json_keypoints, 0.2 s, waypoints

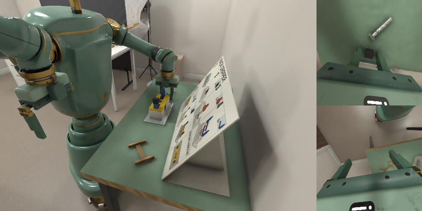R 287 -379 973, 0 0 -100, 0 100 0, 110. L 480 96 815, 0 0 -100, 100 -1 0, 41. Base. Camera 659 -643 1254, -25 80 -55, 96 29 -1
{"right": {"points": [287.0, -378.9, 1092.8, 286.9, -443.9, 972.7, 286.9, -313.9, 972.8]}, "left": {"points": [480.0, 95.6, 934.7, 509.9, 95.8, 814.6, 449.3, 96.1, 814.8]}, "base": [0.0, 0.0, 0.000]}

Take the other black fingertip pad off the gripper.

{"right": {"points": [287.0, -379.1, 1092.6, 287.0, -444.1, 972.5, 287.0, -314.1, 972.6]}, "left": {"points": [479.4, 95.6, 937.2, 509.3, 95.9, 817.1, 448.7, 96.2, 817.3]}, "base": [0.0, -0.1, 0.000]}
